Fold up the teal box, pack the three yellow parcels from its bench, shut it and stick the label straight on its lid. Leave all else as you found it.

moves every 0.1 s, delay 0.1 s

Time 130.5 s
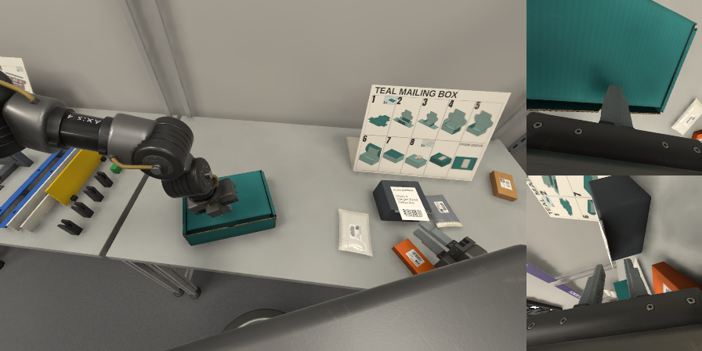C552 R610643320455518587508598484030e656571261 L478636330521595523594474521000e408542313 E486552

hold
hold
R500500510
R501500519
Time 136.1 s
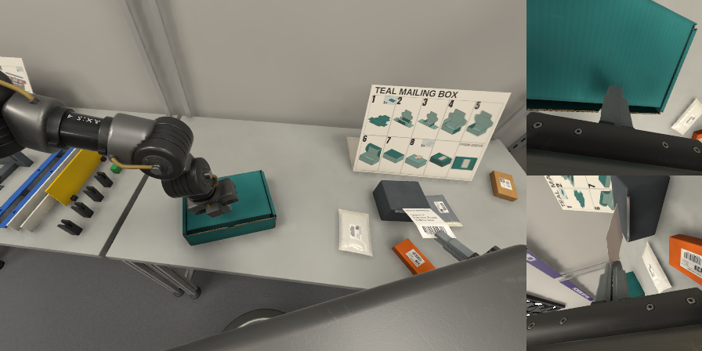C552 R610629309455517588508598485000e609607194 L478636330521595523594474521000e408542313 E486552

Re511485495
R495500502 L499500501
R484499507500501500500 L497499502499500501500
R473498512501502500500 L494498504
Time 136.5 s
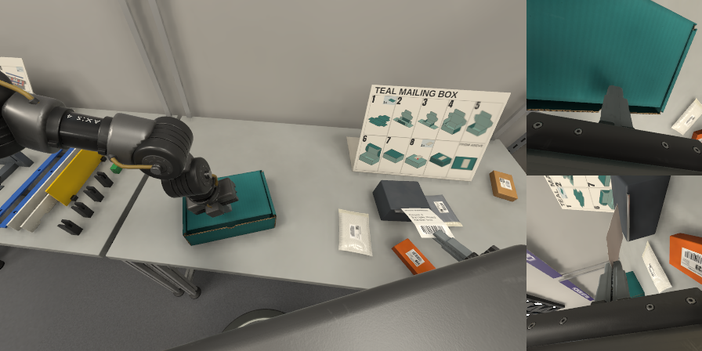C552 R608630310455517588508598484000e611603192 L477636330521595523594474522000e408542313 E486552

R467497514 L492497505499500500500
R463497515501502500500 L492497505498500500500
R459498517 L492497506e496494498
R456498519500502501500 L491497507498501501500
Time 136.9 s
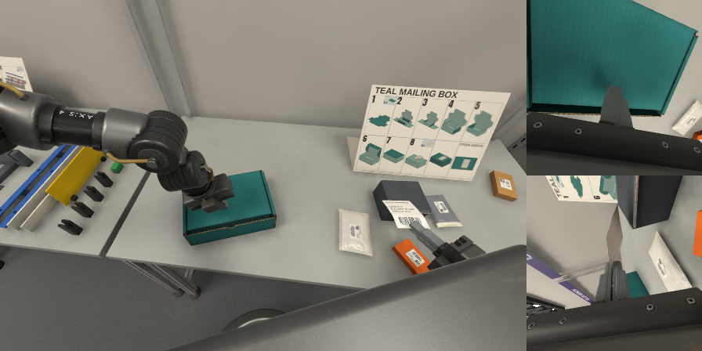C552 R594628316458516589507599486000e605610194 L475635332521596520594475522000e406541312 E486552

R453497520500502501500e469529514 L490497507498501501500
R449496522501503500500e468530516 L489497507498500500500
R445496523501503500500e465529519 L488496507498500500500
R442496523501502500500e455529522 L488496508497500501500
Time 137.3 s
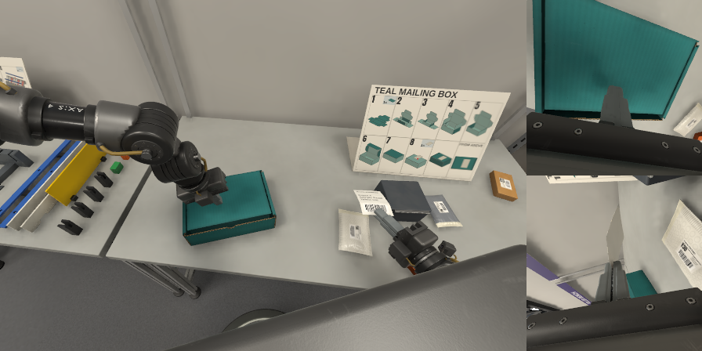C552 R573627325461515591506599486000e593621200 L470633335520596517595476522000e403539311 E486552

R443497521501502500500e443527522 L488496508497501501500
R441498518 L488496509
R439499514500498500500e446514517 L487496508498501500500
R436499509500495500500e470508513 L487496508497500501500
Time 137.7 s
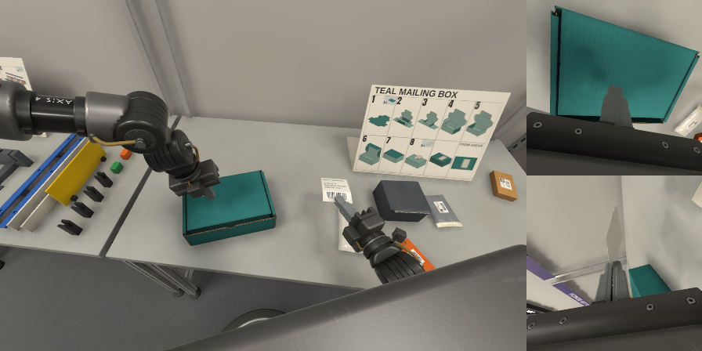C552 R548626334463514592506599487000e570632209 L465631338519597514595478522000e400537309 E486552

R436500505500492500500e488505510 L488496508497500501500
R438501501500490501500e492505510 L490496508498500501500
R440502499500490501500e494505511 L490495508498501501500
R442502498500490500500e498506513 L489496507498501500500
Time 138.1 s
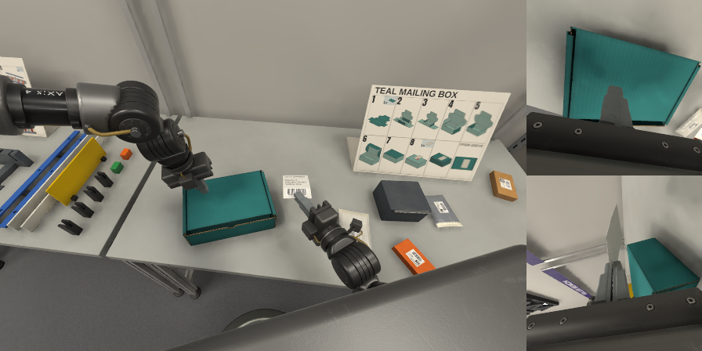C552 R522626336453513587506599488000e560635214 L460630342518598510595480522000e399536308 E486552

R444502497499491499500e498506515 L490496507498500500500
R450502497500492500500e495506515 L491497506498500501500
R455502497500492500500e495506516 L492497506
R460501498500493500500e495506516 L493498505498501500500
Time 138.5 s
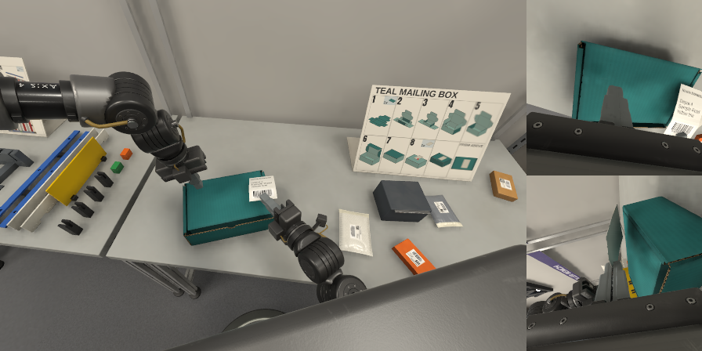C552 R499627335442514580508599489000e558637220 L456628345518598507596481522000e398534308 E486552

R463501498500494500500e498506517 L493498505
R467502498500495500500e499505517 L494498504499500500500
R472501499500495500500 L494498504499500501500
R477501499499496500500 L495498503
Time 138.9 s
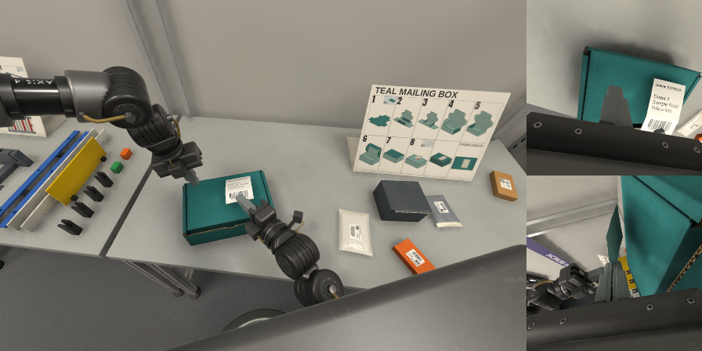C552 R484628334436514575509599490000e556640226 L453628347518598505596482522000e398534307 E486552

R481501499499497500500e497503512 L497498502
R486500499500498500500e505504513 L497499502499500500500
R493500500
hold
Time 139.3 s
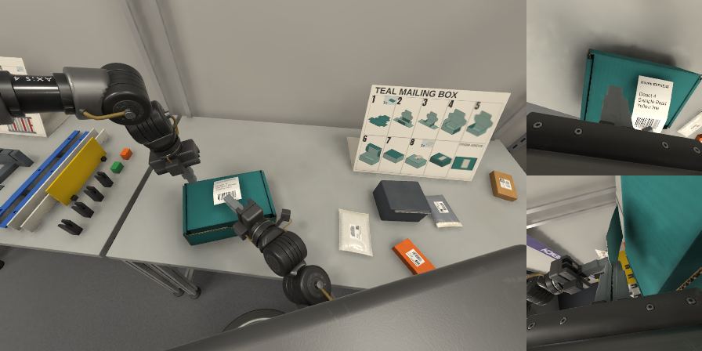C552 R477628334433514573510599490000e555641231 L452627348517598504596482522000e398533307 E486552

hold
hold
hold
R500505498500499500500 L516504503
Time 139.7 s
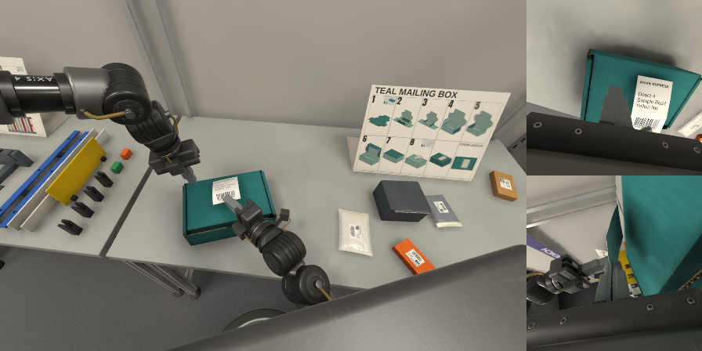C552 R477628334433514573510599490000e555641232 L452627348517598504596483522000e398533307 E486552

R499510497 L532509507
R500514497 L543515509
R501515496 L543519509
R501514496 L533521507
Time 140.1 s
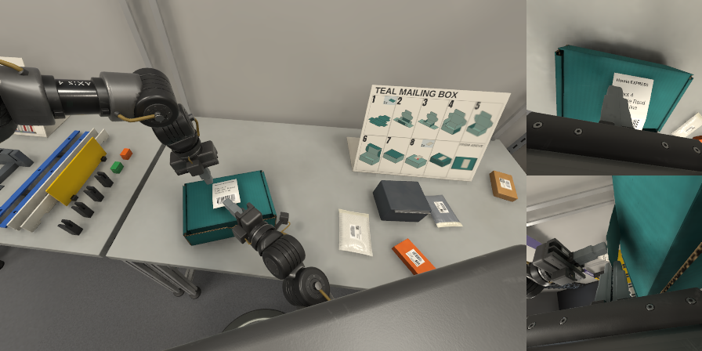C552 R476632333432514572510599490000e557641231 L465632351517598503596483522000e407537312 E486552

R500512496 L520521504
R500507497 L508517501501500500500
R500502499500500500514 L502511500
R500499500500500500510
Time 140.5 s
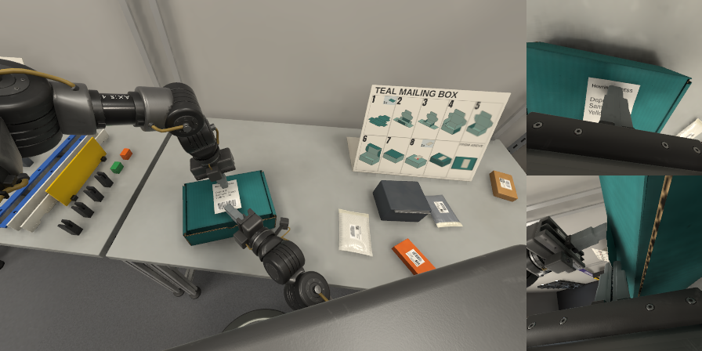C552 R477636331432514572510599490000e559641229 L472639352517599504596483522000e417544315 E486552

R500498499 L500503500
R501498495
R504498489
R512495485
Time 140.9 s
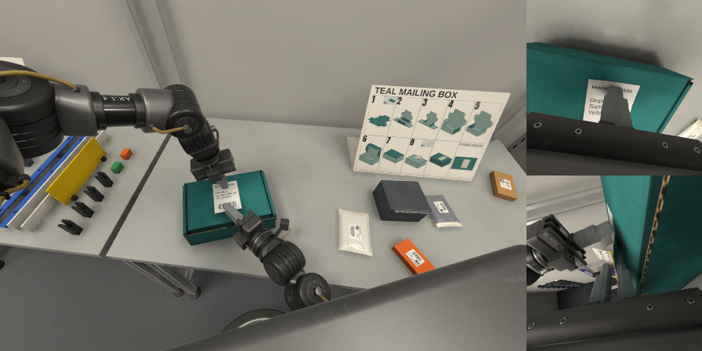C552 R477635330432514572510599490011e559641229 L472640352517599504596483522000e417544315 E486552

R521492483500499500500 L500502499
R531488486500495500500 L501496497
R537485490500491500500 L502491493
R539484494500489500500 L504494486e494491498
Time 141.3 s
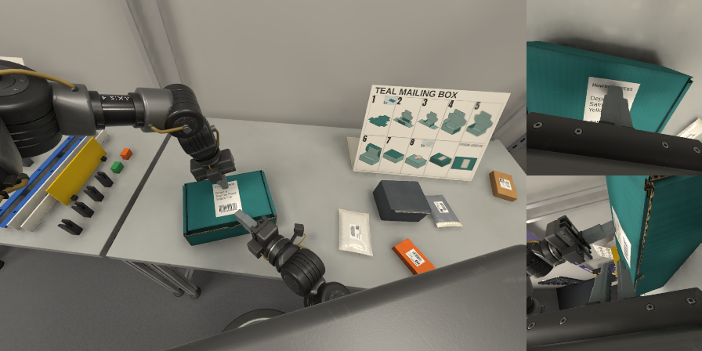C552 R487631324429514569510599490011e569639224 L473639351517598504596483522000e417544315 E486552

R538485497500489500500 L505501480
R530488498500490501500 L503507485
R521491499500493501500 L500509495
R511496500501496500500 L499507499
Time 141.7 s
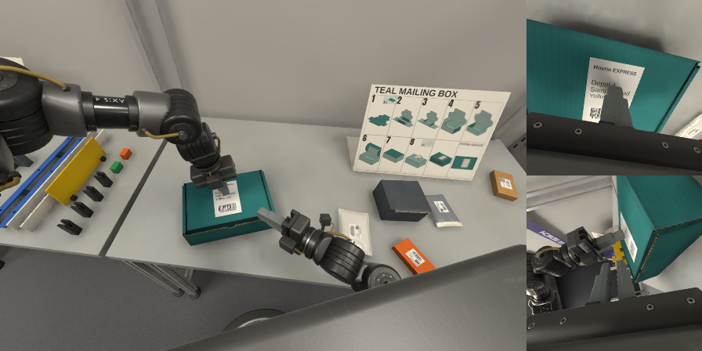C552 R501626322420514558511599491011e598637238 L474639345517598504596483522000e415542315 E486552

L499502499
R500500501500500500500 L499497497
L500492493
L503493486
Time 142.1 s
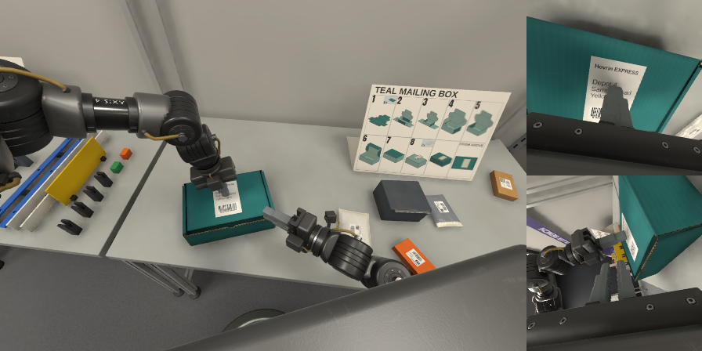C552 R503625322418514556511599492011e604634241 L474639344517598504596483522000e415543315 E486552

L505500480
R500500499 L504507485
L501510494
L500507499
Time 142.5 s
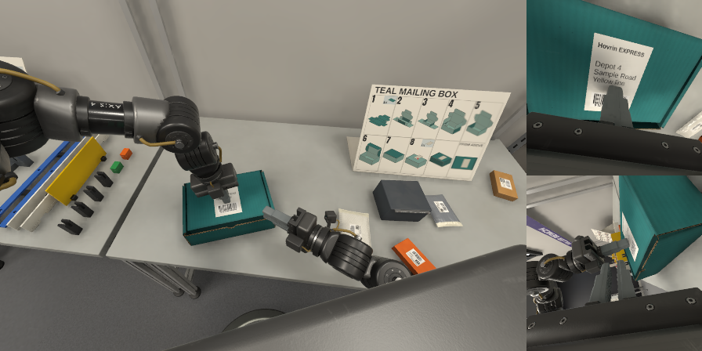C552 R503625322418514556511599492011e604635241 L475639339517598504596483522000e413543315 E486552

L500502500
L501497498
L502492494
L503494485
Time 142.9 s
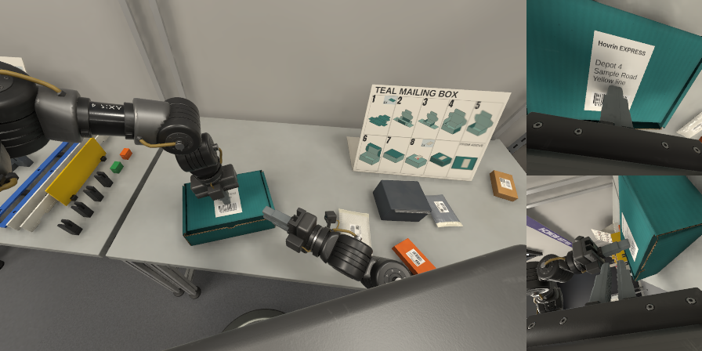C552 R503625322418514556511599492011e604635241 L476639338517598504596483522000e413543314 E486552

L504500480
L503507485
L501510494
L500507499
